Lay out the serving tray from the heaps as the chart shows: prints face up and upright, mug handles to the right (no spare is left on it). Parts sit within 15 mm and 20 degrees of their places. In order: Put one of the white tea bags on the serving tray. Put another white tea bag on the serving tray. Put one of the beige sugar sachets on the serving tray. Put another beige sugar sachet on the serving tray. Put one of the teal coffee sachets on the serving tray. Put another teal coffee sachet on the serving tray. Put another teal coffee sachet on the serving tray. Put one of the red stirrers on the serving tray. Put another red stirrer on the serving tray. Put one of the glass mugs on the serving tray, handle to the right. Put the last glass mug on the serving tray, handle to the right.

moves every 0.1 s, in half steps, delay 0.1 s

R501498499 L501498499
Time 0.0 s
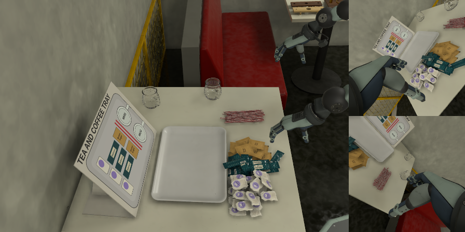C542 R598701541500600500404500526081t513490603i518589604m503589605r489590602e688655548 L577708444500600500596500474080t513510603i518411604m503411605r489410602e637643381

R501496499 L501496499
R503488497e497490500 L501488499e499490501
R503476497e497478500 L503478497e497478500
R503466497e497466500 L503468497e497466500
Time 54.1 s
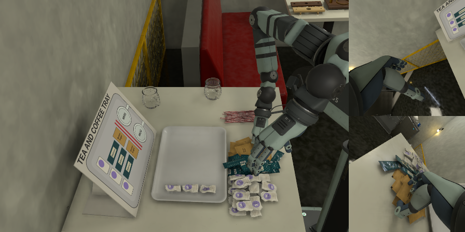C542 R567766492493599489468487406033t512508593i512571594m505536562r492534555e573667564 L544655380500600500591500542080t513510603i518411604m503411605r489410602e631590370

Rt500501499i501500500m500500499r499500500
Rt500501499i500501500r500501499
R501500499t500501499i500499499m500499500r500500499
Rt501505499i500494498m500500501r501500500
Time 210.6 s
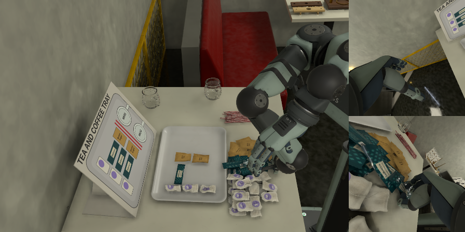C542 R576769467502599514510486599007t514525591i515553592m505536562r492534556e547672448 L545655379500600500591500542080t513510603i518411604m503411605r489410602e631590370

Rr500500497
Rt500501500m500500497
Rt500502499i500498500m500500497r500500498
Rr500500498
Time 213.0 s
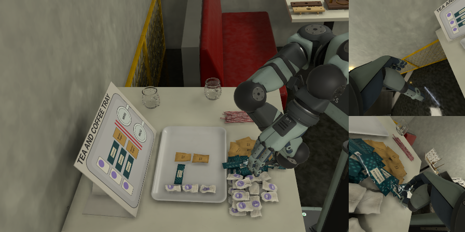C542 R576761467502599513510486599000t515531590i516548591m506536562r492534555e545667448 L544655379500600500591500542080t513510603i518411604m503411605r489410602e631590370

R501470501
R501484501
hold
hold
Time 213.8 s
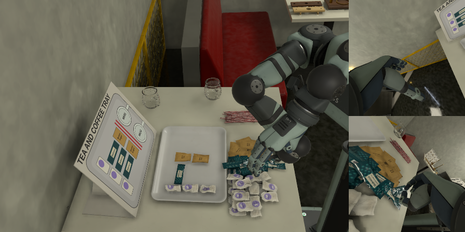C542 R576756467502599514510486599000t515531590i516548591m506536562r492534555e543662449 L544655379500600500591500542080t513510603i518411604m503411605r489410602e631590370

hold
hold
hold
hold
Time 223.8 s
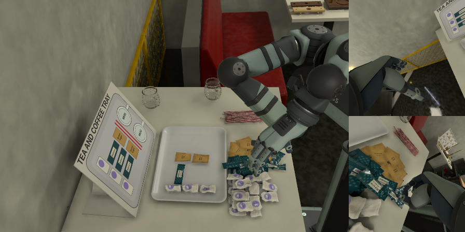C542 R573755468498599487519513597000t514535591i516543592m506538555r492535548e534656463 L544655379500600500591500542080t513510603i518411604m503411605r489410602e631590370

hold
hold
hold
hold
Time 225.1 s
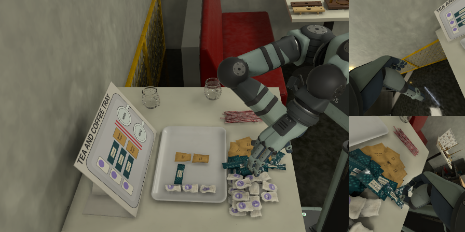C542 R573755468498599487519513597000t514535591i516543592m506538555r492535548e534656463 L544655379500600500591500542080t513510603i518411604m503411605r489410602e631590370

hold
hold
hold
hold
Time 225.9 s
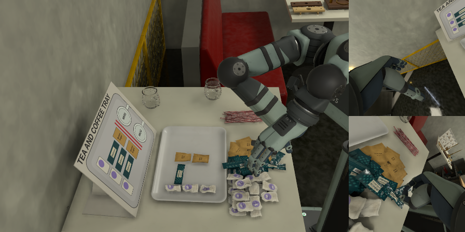C542 R573755468498599487519513597000t514535591i516543592m506538555r492535548e534656463 L544655379500600500591500542080t513510603i518411604m503411605r489410602e631590370

hold
hold
hold
hold
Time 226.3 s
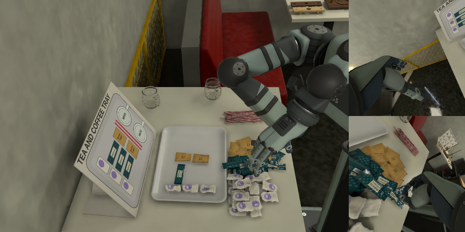C542 R573755468498599487519513597000t514535591i516543592m506538555r492535548e534656463 L544655379500600500591500542080t513510603i518411604m503411605r489410602e631590370

hold
hold
hold
hold
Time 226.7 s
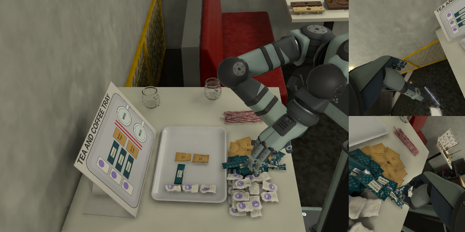C542 R573755468498599487519513597000t514535591i516543592m506538555r492535548e534656463 L544655379500600500591500542080t513510603i518411604m503411605r489410602e631590370

hold
hold
hold
hold
hold
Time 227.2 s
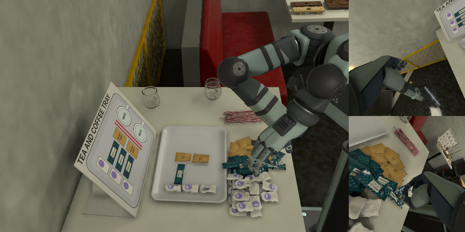C542 R573755468498599487519513597000t514535591i516543592m506538555r492535548e534656463 L544655379500600500591500542080t513510603i518411604m503411605r489410602e631590370

hold
hold
hold
hold
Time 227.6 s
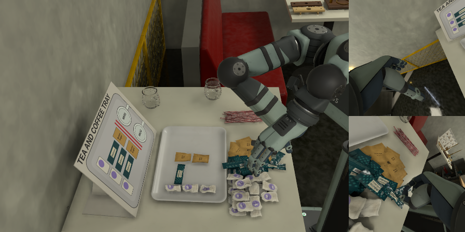C542 R573755468498599487519513597000t514535591i516543592m506538555r492535548e534656463 L544655379500600500591500542080t513510603i518411604m503411605r489410602e631590370

hold
hold
hold
hold
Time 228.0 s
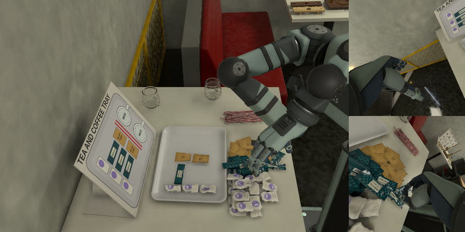C542 R573755468498599487519513597000t514535591i516543592m506538555r492535548e534656463 L544655379500600500591500542080t513510603i518411604m503411605r489410602e631590370

hold
hold
hold
hold
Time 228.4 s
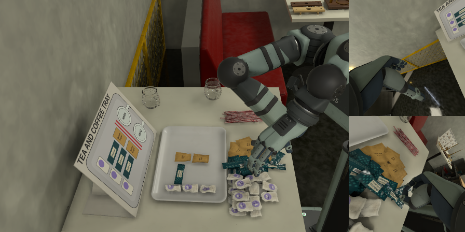C542 R573755468498599487519513597000t514535591i516543592m506538555r492535548e534656463 L544655379500600500591500542080t513510603i518411604m503411605r489410602e631590370

hold
hold
hold
hold
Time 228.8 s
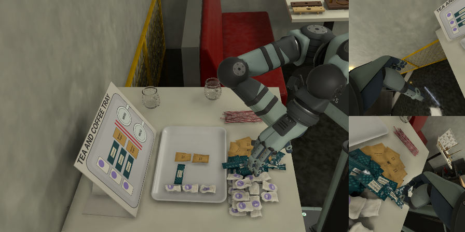C542 R573755468498599487519513597000t514535591i516543592m506538555r492535548e534656463 L544655379500600500591500542080t513510603i518411604m503411605r489410602e631590370

hold
hold
hold
hold
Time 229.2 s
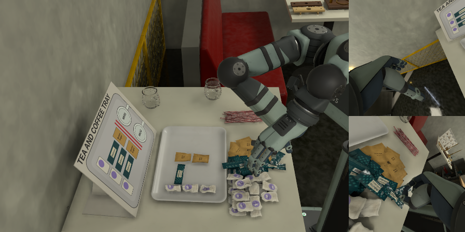C542 R573755468498599487519513597000t514535591i516543592m506538555r492535548e534656463 L544655379500600500591500542080t513510603i518411604m503411605r489410602e631590370

hold
hold
hold
hold
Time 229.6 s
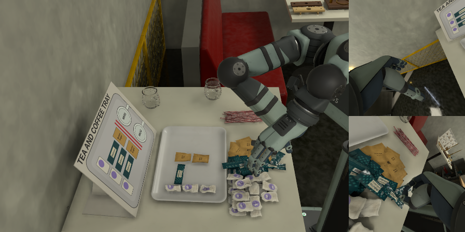C542 R573755468498599487519513597000t514535591i516543592m506538555r492535548e534656463 L544655379500600500591500542080t513510603i518411604m503411605r489410602e631590370

hold
hold
hold
hold
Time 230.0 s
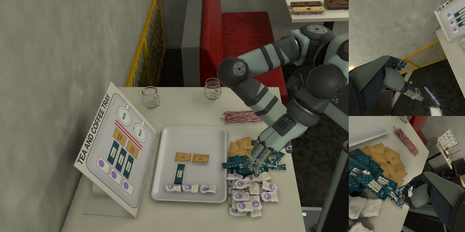C542 R573755468498599487519513597000t514535591i516543592m506538555r492535548e534656463 L544655379500600500591500542080t513510603i518411604m503411605r489410602e631590370

hold
hold
hold
hold
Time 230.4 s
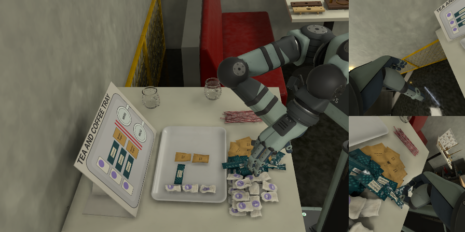C542 R573755468498599487519513597000t514535591i516543592m506538555r492535548e534656463 L544655379500600500591500542080t513510603i518411604m503411605r489410602e631590370

hold
hold
hold
hold
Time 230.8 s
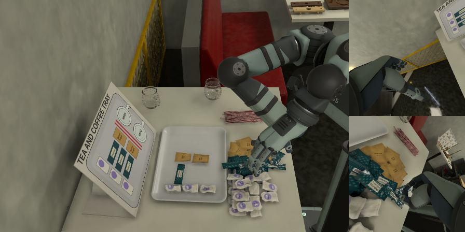C542 R573755468498599487519513597000t514535591i516543592m506538555r492535548e534656463 L544655379500600500591500542080t513510603i518411604m503411605r489410602e631590370

hold
hold
hold
hold
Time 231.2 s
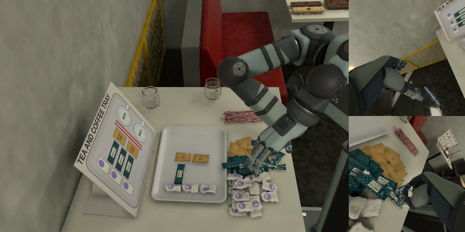C542 R573755468498599487519513597000t514535591i516543592m506538555r492535548e534656463 L544655379500600500591500542080t513510603i518411604m503411605r489410602e631590370

hold
hold
hold
hold
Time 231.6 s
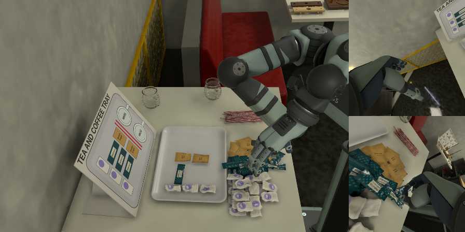C542 R573755468498599487519513597000t514535591i516543592m506538555r492535548e534656463 L544655379500600500591500542080t513510603i518411604m503411605r489410602e631590370

hold
hold
hold
R510510496507506499500t502505497i501497497
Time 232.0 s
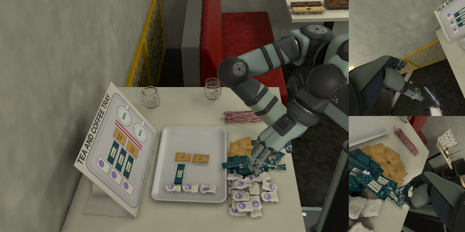C542 R573755468498599487519513597000t514535591i516543592m506538555r492535548e534656463 L544655379500600500591500542080t513510603i518411604m503411605r489410602e631590370

R516522490516512496500t501496500i500504499m500499503r500499503
R520530486523516495500t500487500i498514500m499499506r500499505
R523534486523518495500t500484499i498517500m499499507r500498506
R519534491516514496500t500486500i498514500r500500505
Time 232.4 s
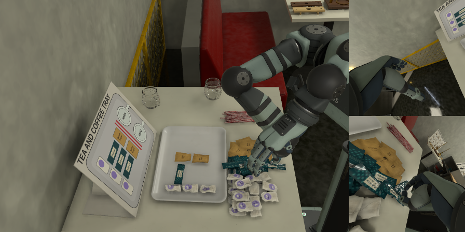C542 R576760466500600500528500596002t514529591i516550592m505536559r492534552e537661459 L544655379500600500591500542080t513510603i518411604m503411605r489410602e631590370

R510530496509506497500t500492500r500500503
R504526502
R501524501
R501520501
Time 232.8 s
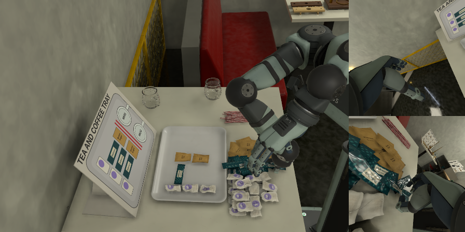C542 R578766466502600506533494594017t514519591i514561591m505536562r492534556e540669456 L545655379500600500591500542080t513510603i518411604m503411605r489410602e631590370

R501516501
hold
hold
Rt500502499i500499500
